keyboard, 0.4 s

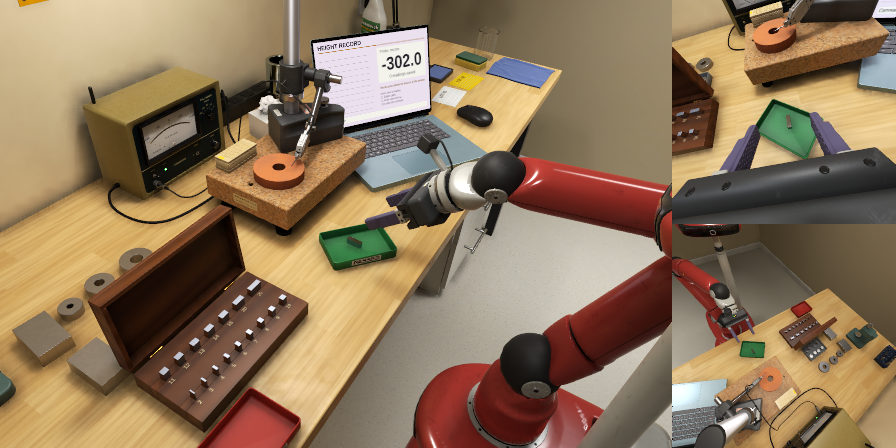R 116 540 694, -65 64 40, 53 0 85, 70. Camera 1411, 4 64 77, 100 -6 0

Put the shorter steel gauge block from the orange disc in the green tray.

esc
